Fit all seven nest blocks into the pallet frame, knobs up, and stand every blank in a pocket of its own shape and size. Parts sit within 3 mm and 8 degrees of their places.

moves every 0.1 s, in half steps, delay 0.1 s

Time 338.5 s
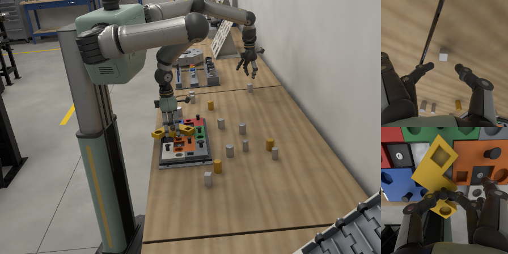C525 R466679627503600501509501400008t500485644i523578645m500510645r477578645e499565576 L571671759499600500538500408042t500531645i523397629m500471646r477397629e502569750

R498498496500494500500
R500496498500494500500
R500496500500494500500
R500496500500494500500
R500498498500494500500
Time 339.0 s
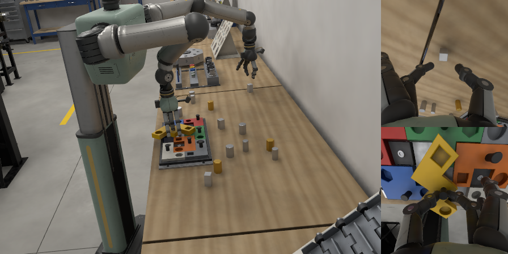C525 R467678627503600501515500401008t500485644i523578645m500510645r477578645e499565576 L571671759499600500538500408042t500531645i523397629m500471646r477397629e502569750

R502498498500494498500
R502498498500494498500
R500496498500494500500
R498496498502494500500t500524487m500468481r500499500
R498498498502494500500
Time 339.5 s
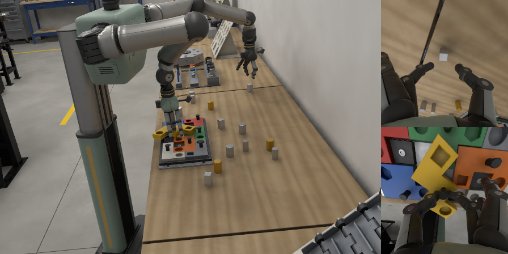C525 R468678627503600501521500402008t500485644i523578645m500510645r477578645e499565576 L571671759499600500538500408042t500531645i523397629m500471646r477397629e502569750

R498498498500494500500
R500498500500496500500
R500498500500494500500
R498498500500494500500
R498496498500494500500
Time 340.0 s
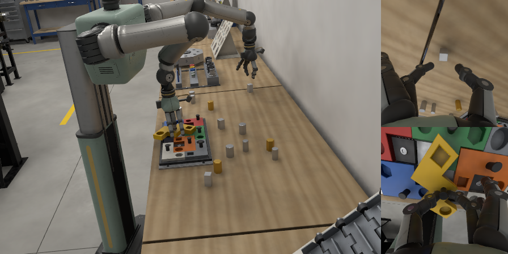C525 R468679627503600501526500403008t500485643i523578645m500510645r477577645e499564576 L571671759499600500538500408042t500531645i523397629m500471646r477397629e502569750

R500496498500494500500
R500498498502494500500
R500498500502494500500
R498496498500494500500
R498496500500494498500
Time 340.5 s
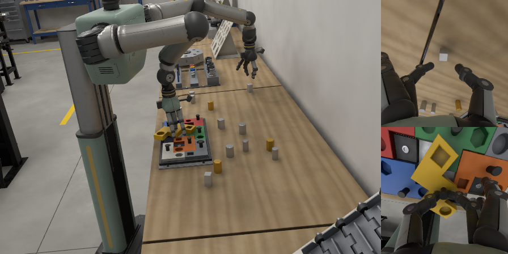C525 R468679627503600501531500405008t500485643i523578645m500510645r477577645e499564575 L571670759499600500538500408042t500531645i523397629m500471646r477397629e502569750

R498498500500494498500
R500498500500494500500
R500498498500494500500
R498496498500494500500
R498496498500494500500
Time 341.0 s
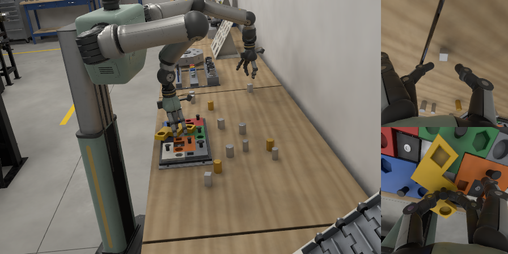C525 R469679627503600501537500407008t500485643i523578645m500510645r477577645e499564576 L571671759499600500538500408042t500531645i523397629m500471646r477397629e502569750

Re500492500
R498496498502496500500
hold
hold
R498496498500500500500
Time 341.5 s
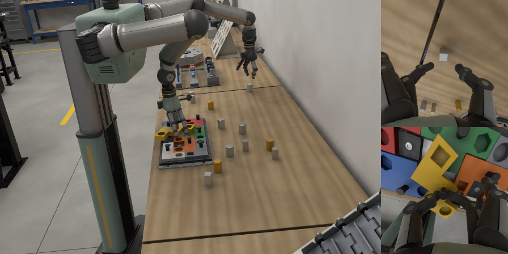C525 R469678627503600502540500408008t500485643i523578645m500510645r477577645e499563576 L571671759499600500538500408042t500531645i523397629m500471646r477397629e503569750

hold
hold
hold
R498498498500498500500
hold
R498498500500496500500
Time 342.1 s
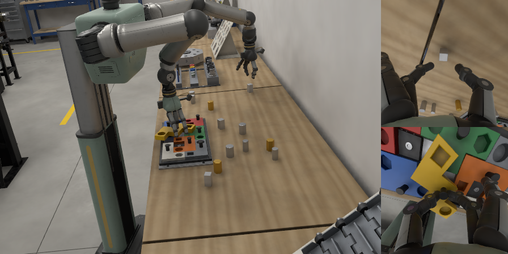C525 R469678627503600501540500409008t500485643i523578645m500510645r477577645e499563576 L571671759499600500538500408042t500531645i523397629m500471646r477397629e503569750

R498498500500494498500
R498496498500494498500
R498496498500494500500
R500496498502494500500
R500498498502494500500
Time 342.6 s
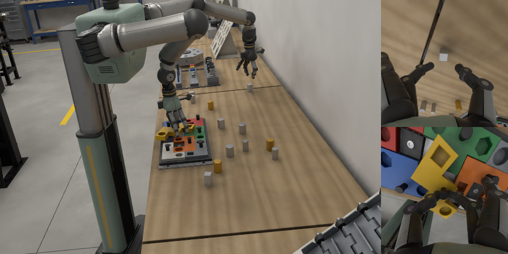C525 R469678627503600501546500411008t500485643i523578645m500510645r477577645e499562576 L571671759499600500538500408042t500531645i523397629m500471646r477397629e503569750

R500498498500494500500
R500498498500494500500
R500496500500494500500
R500496498500494500500
R500498498500494498500
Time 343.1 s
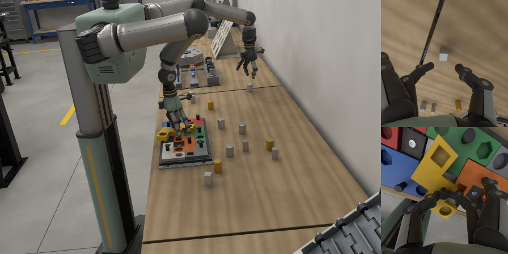C525 R470678627503600501551500414008t500485643i523578645m500510645r477577645e499562576 L571671759499600500538500408042t500531645i523397629m500471646r477397629e503569750

R498498498500494498500
R498498500500494500500
R500498500500494500500
R500498498500494500500
R500498496500494500500
